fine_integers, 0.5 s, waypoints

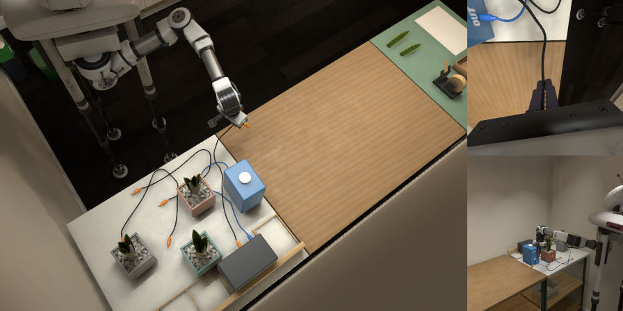R 535 441 175, -11 19 -98, -86 -50 0, 4. Base. Camera 1221 162 1465, -39 16 -91, 31 95 4
53520,44098,17462,-26176,15085,2922,429,0,0,0

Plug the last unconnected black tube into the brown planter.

53315,46057,16862,-25720,15509,3169,450,-15,0,0
